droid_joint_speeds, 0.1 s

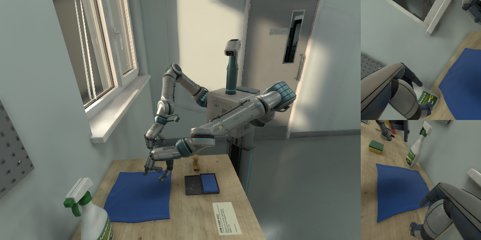R joints 142 22 42 103 -72 -42 80, 584 -18 1003, 3 12 -99, 99 14 5, 22, tips 15 19 122, 15 76 123, 6 36 87, -8 31 78, -18 32 70. L joints 142 34 24 84 9 -16 -69, 713 196 1070, 49 -3 -87, -64 67 -39, 22, tips 15 -19 122, 15 -76 123, 7 -36 87, -8 -31 78, -18 -32 70. Torso joints 755. Camera 908 641 1497, -54 -73 -42, -79 61 -5

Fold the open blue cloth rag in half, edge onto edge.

[0.15, -0.47, -0.13, -0.02, 0.06, -0.12, 1.01, 0.76, 0.000, 0.000, 0.000, 0.000, 0.000, 0.000, 0.000, 0.000, 0.000, 0.000, 0.000, 0.000, 0.000, 0.000, 0.000, 0.01, -0.57, -0.44, -0.07, 0.01, -0.04, 0.33, 0.76, 0.000, 0.000, 0.000, 0.000, 0.000, 0.000, 0.000, 0.000, 0.000, 0.000, 0.000, 0.000, 0.000, 0.000, 0.000, -0.003]
